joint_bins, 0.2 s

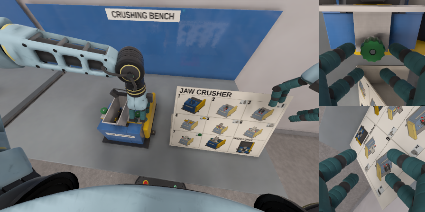R joints 144 81 -109 121 116 -115 15, 331 -333 314, 0 -1 -100, 87 49 0, 36, tips 19 -26 131, 19 26 131, -19 26 131, -19 -26 131. L joints -53 143 64 124 -66 74 74, 357 98 182, 0 0 -100, 100 -5 0, 41, tips 19 29 131, 19 -28 131, -19 -19 129, -19 19 129. Torso joints 637. Camera 127 6 550, 60 5 -80, 9 -100 0

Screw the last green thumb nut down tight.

128 128 128 128 128 128 128 84 128 128 128 128 128 128 128 128 128 128 128 128 132 130 122 125 130 124 180 92 128 127 128 128 128 128 128 126 128 128 130 129 128
